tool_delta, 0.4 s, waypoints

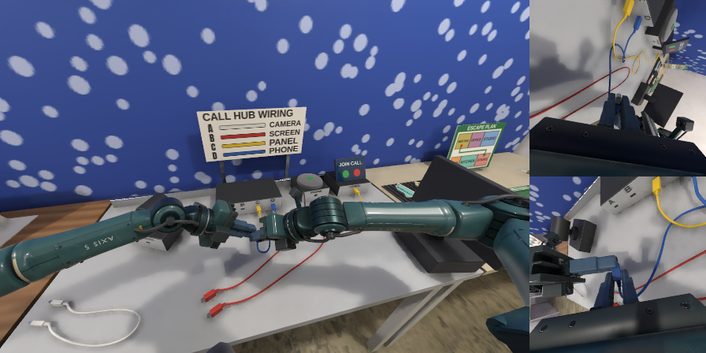R -20 385 311, -67 67 31, 74 57 36, 14. L -42 385 333, 77 57 28, 51 -82 26, 11. Base. Camera 504, 0 53 85, 100 0 0

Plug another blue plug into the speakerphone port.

R500499500500500500486 L500501501500501499515 B500500500
